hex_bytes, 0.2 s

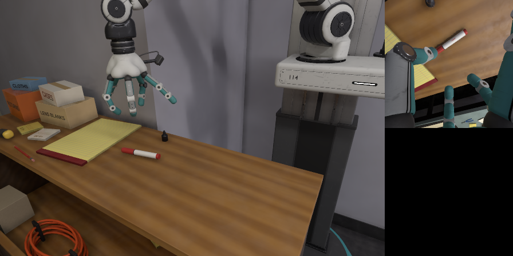R -181 235 664, 0 100 -1, -37 0 -93, 69, tips 0 -42 147, 112 -37 129, 25 35 146, -25 34 146, -113 -37 129. Camera 400, -2 42 91, 100 5 0

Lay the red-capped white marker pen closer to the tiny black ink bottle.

done
